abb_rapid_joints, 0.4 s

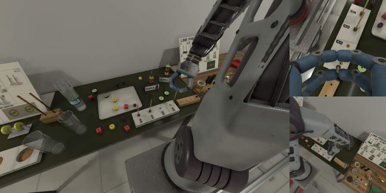R joints 35 12 127 15 70 -69, 578 -118 165, -22 47 -86, 90 43 -1, 0, tips 18 -6 130, 18 5 129, -18 8 131, -18 -8 131. Torso joints 350. Base. Head -21 48. Camera 305 162 519, 62 -24 -75, -36 -93 0
MoveAbsJ [35.3,12.2,126.6,15.5,69.7,-69.5], vmax, fine, tool0;
g_MoveTo 0.0;
Set_thumb [18.4,-6.5,129.5];
Set_index [18.4,5.1,129.1];
Set_middle [-18.4,7.7,130.8];
Set_ring [-18.4,-7.5,131.1];
Set_torso [350.0];
Set_base [0.0,0.0,0.0];
Set_head [-21.2,48.4];

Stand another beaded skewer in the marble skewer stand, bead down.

MoveAbsJ [26.1,8.8,133.0,21.0,65.2,-64.7], vmax, fine, tool0;
Set_thumb [18.4,-2.6,127.2];
Set_index [18.4,-1.5,125.1];
Set_middle [-18.4,-1.2,125.6];
Set_ring [-18.4,2.7,124.8];
